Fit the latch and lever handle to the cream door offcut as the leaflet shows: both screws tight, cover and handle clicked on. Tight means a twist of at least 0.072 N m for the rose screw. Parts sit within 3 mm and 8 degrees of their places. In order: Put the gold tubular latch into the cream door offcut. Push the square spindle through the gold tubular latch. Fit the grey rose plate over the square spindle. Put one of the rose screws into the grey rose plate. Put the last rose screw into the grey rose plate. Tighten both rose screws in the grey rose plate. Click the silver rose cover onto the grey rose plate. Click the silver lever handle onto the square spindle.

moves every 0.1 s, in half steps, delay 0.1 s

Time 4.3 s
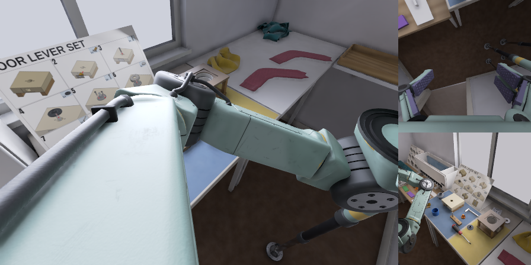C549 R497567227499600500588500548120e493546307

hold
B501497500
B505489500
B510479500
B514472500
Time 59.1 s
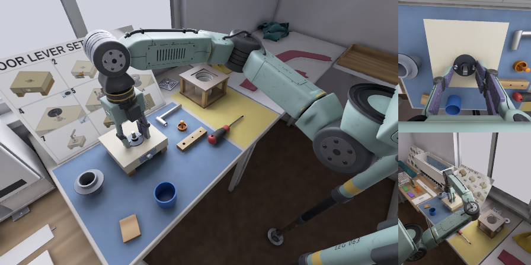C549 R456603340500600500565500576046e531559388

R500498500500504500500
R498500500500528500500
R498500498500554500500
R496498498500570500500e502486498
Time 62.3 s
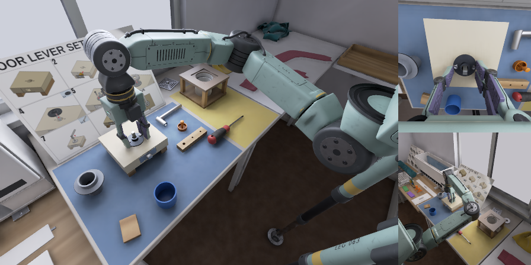C549 R456603340500600500565500576046e531559387

R500500500500504500500
R498500500500528500500
R498500498500554500500e500488498
R496500498500570500500
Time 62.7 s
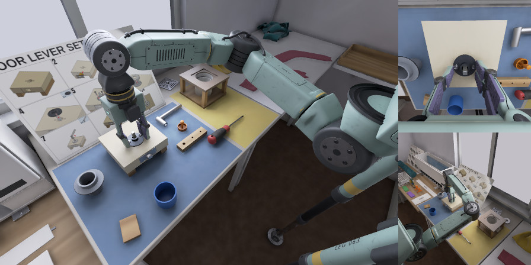C549 R456603340500600500578500563046e531558387

R496498498500572500500
R496498500500568500500e502486498
R498498500500562502500
R498498498500540500500
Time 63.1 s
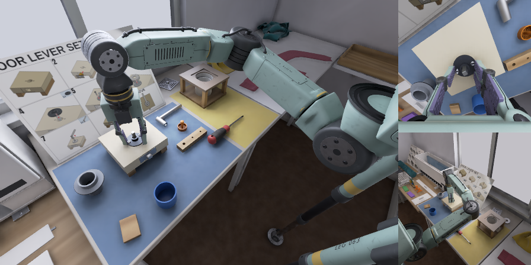C549 R455603339500600500597500523040e531557387

R500498500500508500513
R502498500500460500500
R506498501500418500500e504508504
R506500503500400500500
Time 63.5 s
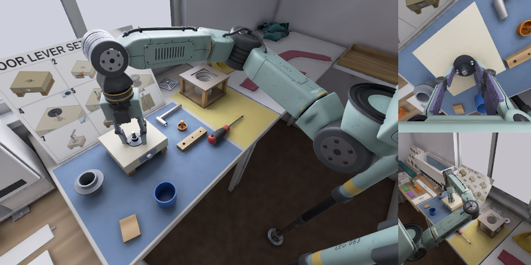C549 R456603339500600500592500540051e531557387

R504500504500406500484
R502502502500438500500
hold
hold
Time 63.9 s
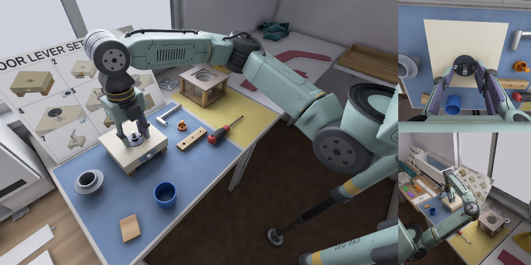C549 R456603340500600500565500576046e531560388

R500500500500504500500
R500500498500528500500e500488498
R498500498500554500500
R498500498500570500500
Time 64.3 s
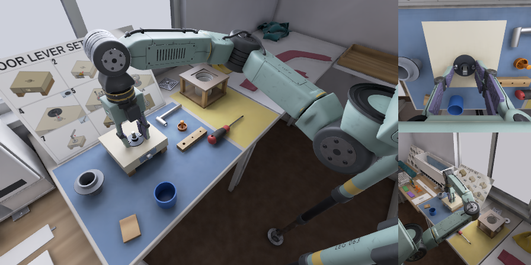C549 R456603340500600500574500567045e531559387

R496500498500572500500e500492498
R496502500500568500500
R496502500500560500500e502488498
R498502500500540500500
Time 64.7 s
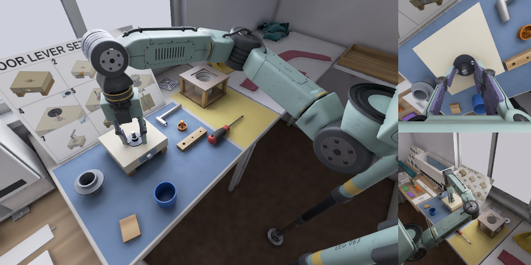C549 R455603339500600500598500518039e531556387

R500502500500508500513
R504502500500460500500
R506502503500418500500e500516504
R506500503500400500500e502512504
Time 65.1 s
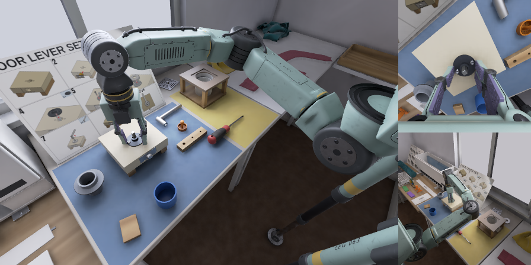C549 R456603339500600500592500539052e531557387

R504500502500406500500
R502500502500440500500
R500500502500476500500
R500500500500496500500
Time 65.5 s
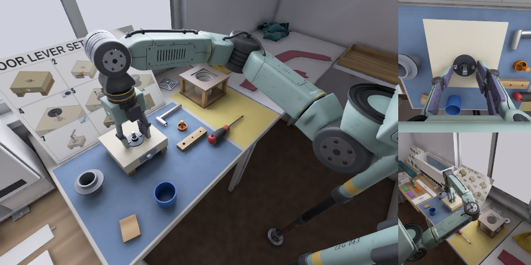C549 R456603340500600500565500576052e531559388

R500500500
R500500500500500500483
hold
R500500500500498500500
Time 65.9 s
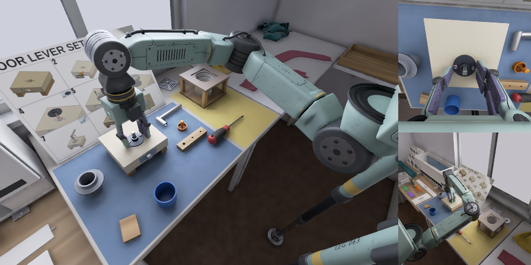C549 R456603340500600500565500576047e531560388

hold
R500500500500504500500
R500500498500528500500e500488498
R498500498500554500500
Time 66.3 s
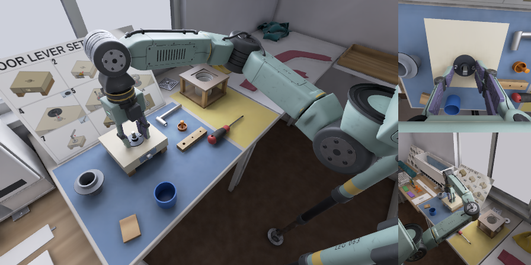C549 R456603340500600500570500571046e531559388

R498500498500568500500
R496500498500574500500e500490498
R496500500500570500500
R496502500500562500500
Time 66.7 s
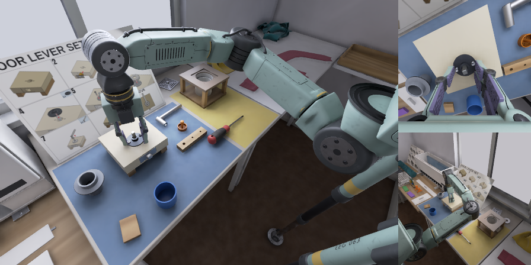C549 R456603339500600500596500528041e531557387

R498502500500538500500
R500502500500508500513
R502502500500458500500e504500502
R506502501500418500500
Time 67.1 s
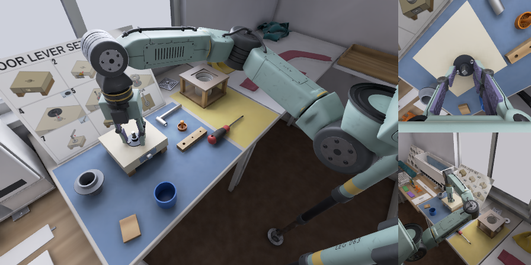C549 R455603339500600500599500515039e531556387

R506500503500398500500
R504500502500402500486e502514504
R502500502500436500500
hold
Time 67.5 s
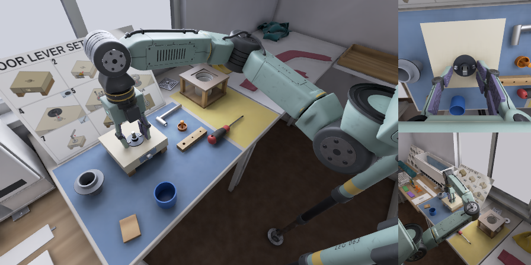C549 R456603340500600500566500575048e531559388

R500500500500496500500
R500500500500504500500
R498500498500528500500
R498500498500554500500
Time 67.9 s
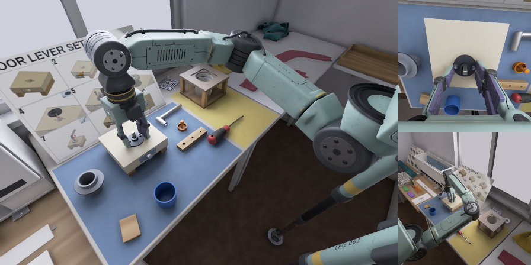C549 R456603340500600500566500575046e531559388

R496500498500570500500e500490498
R496500498500574500500
R496502498500570500500e498486496
R496502500500560500500
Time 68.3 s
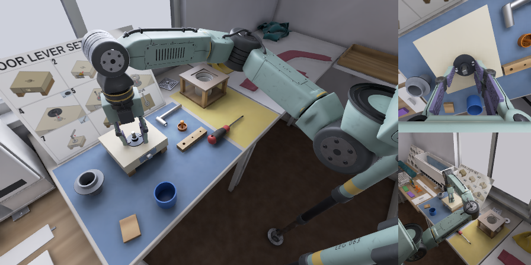C549 R456603339500600500596500528041e531557387

R498502502500538500500
R500502500500508500513
R504502500500460500500e502504502
R506502501500418500500
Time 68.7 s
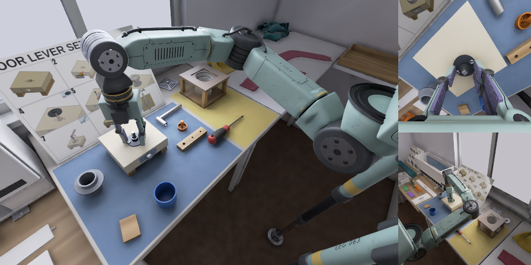C549 R456603339500600500597500522043e531556387

R506500503500398500500e502514504
R504500502500402500484
R502500502500438500500
R500500502500474500500
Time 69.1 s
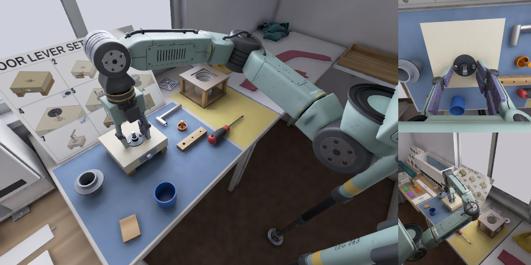C549 R456603340500600500566500575047e531560388

R500500500
R500500500500506500500
R498500500500530500500e502492500
R498500498500554500500
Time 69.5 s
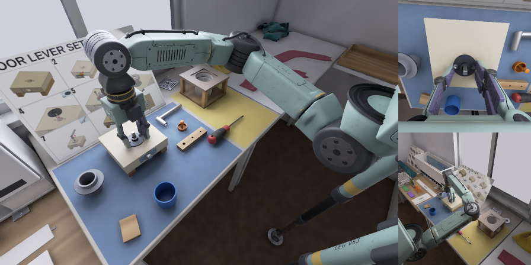C549 R456603340500600500570500572046e531559388

R496500498500570500500e502484498
R496502498498572500500
R496502500500568500500
R496502498500562500500
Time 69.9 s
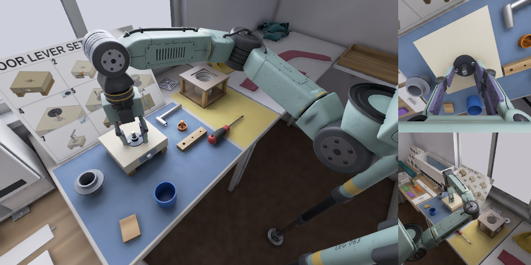C549 R456603339500600500596500528041e531557387

R498502498500538500500e500492498
R500502500500508500513
R502502500500458500500
R504502500500418500500e502514504
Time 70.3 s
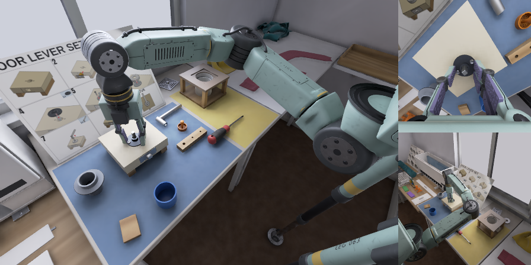C549 R455603339500600500597500524046e531557387

R506500503500402500500
R506500505500404500482e502512504
R504500502500438500500
R502500500500476500500
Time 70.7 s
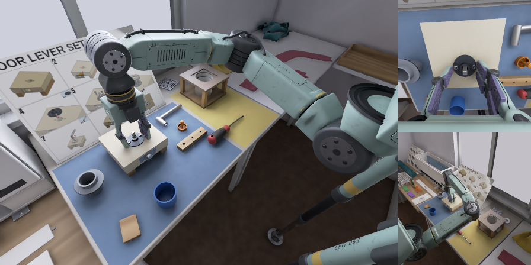C549 R456603340500600500566500575052e531559388

R500500500
R498500500500504500500
R498500500500528500500
R498500498500554500500e496490496
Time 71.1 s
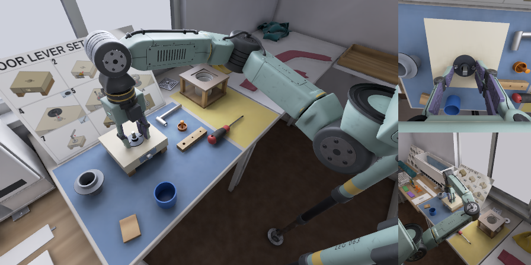C549 R456603340500600500570500571047e531559388

R498500498500568500500
R496500498500572500500
R496500500500570500500e498488496
R496502498498562500500
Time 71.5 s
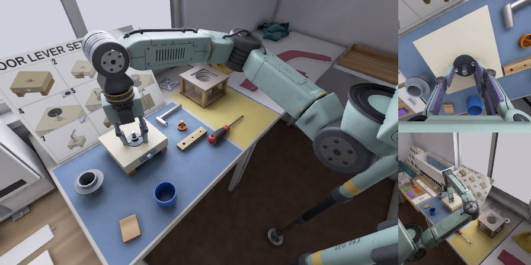C549 R456603339500600500596500529041e531557387

R498502500500538500500
R500502500500508500513
R502502500500460500500e502504502
R506502501500418500500
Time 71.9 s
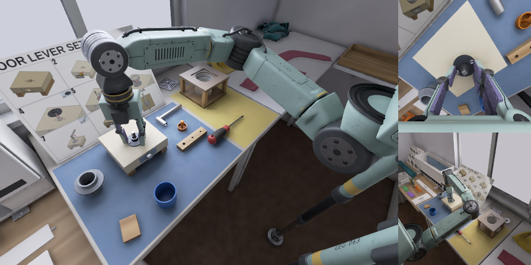C549 R455603339500600500597500522042e531557387

R506502503500398500500e502512504
R504500504500404500486
R502500502500440500500
R502500500500476500500
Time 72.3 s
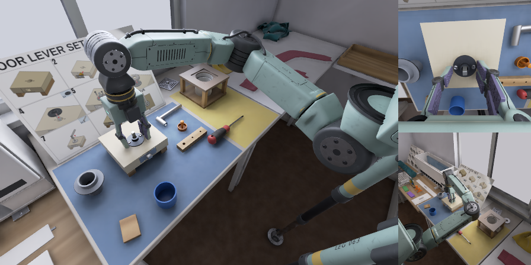C549 R456603340500600500566500575047e531559388

hold
R500500500500504500500
R498500498500528500500
R498500498500554500500e500488498
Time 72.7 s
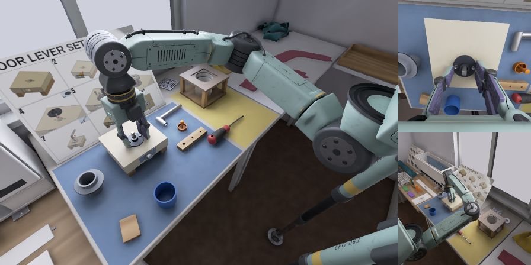C549 R456603340500600500566500575046e531560388

R496500498500572500500
R496502500500574500500
R496502498500568500500e498488496
R496502498500562500500
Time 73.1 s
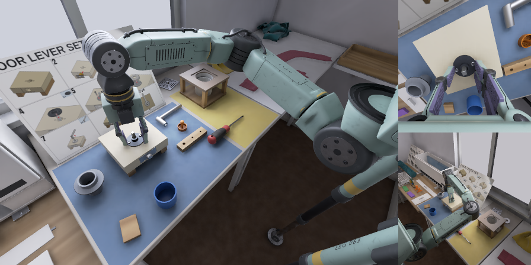C549 R456603339500600500594500534042e531558387

R498502500498538500500
R500502500498506500513
R502502500500458500500
R504502502500418500500e500508502
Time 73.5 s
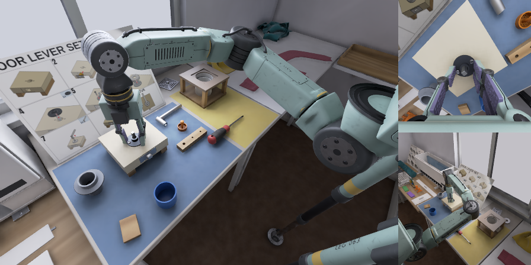C549 R455603339500600500599500516040e531556387

R506502503500402500500
R506500503500406500500
R504500502500438500500
R500500502500476500500
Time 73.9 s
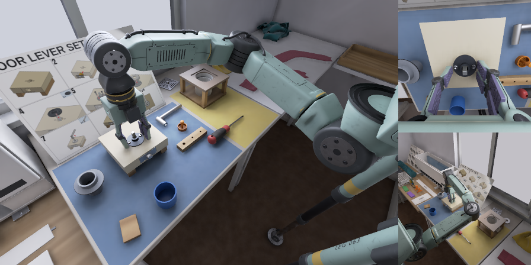C549 R456603340500600500568500573052e531559388

hold
hold
R500500500500500500484
R500500500500498500500e502492500
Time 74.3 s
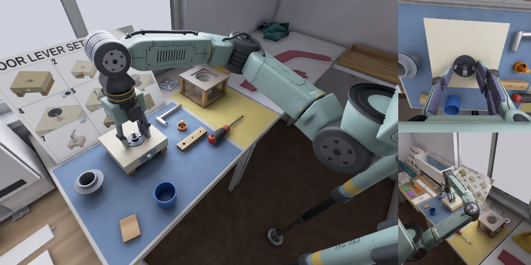C549 R456603340500600500565500576051e531560388

hold
R500500500500504500500
R498500498500526500500
R498500498500550500500
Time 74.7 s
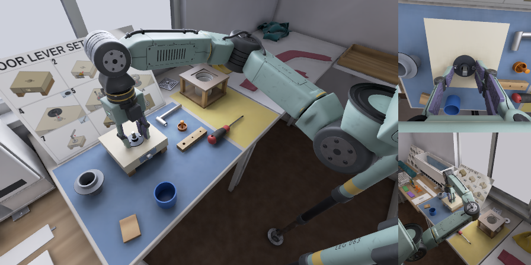C549 R456603340500600500570500572046e531559388

R498500498500562500500e500490498
R496502498500564500500
R496502500500560500500
R496502500500554500500
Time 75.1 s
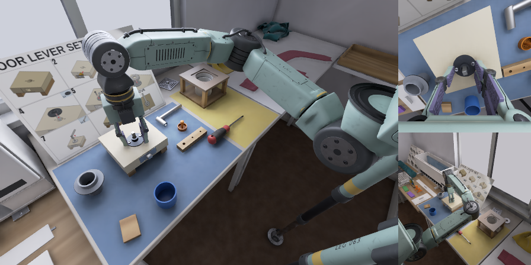C549 R456603339500600500594500534042e531558387

R498502500500534500500e500492498
R500502500500506500511
R502502500500464500500
R504502500500428500500e502512504
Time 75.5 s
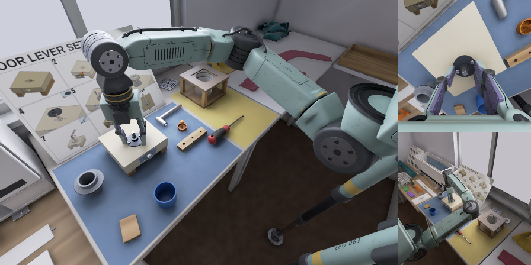C549 R455603339500600500597500523044e531556387

R504500500500410500500
R504500502500414500484e504508504
R504500502500446500500
R502500502500476500500
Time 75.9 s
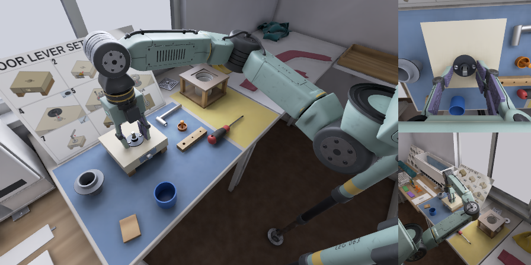C549 R456603340500600500566500575047e531559388

hold
R500500500500504500500
R498500500500528500500
R498500498500552500500
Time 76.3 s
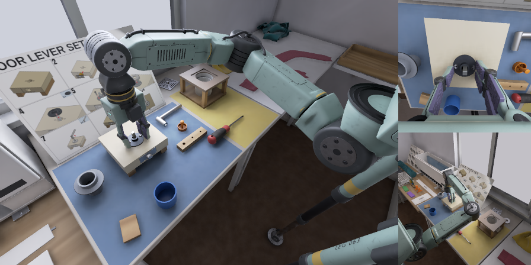C549 R456603340500600500569500572046e531559388

R496500498500564500500e500490498
R496502498500562500500
R496502500500560500500
R496502500500554500500
